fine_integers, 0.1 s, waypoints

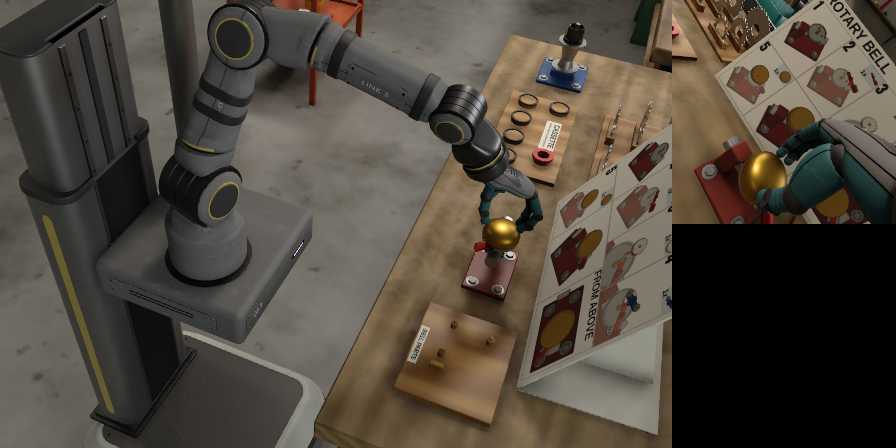R 516 127 116, -3 -1 -100, 95 30 -3, 40, tips 12 13 105, 18 65 106, 3 66 105. Base. Camera 561 -701 855, -26 67 -70, 92 40 4
51574,12716,11631,-18572,-25184,428,4024,1246,1281,10451,1768,6541,10561,348,6589,10546,0,0,0

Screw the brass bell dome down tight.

51687,12568,12071,-6600,-30746,145,3923,1260,1423,10462,1769,6535,10564,350,6579,10559,55,-51,-2
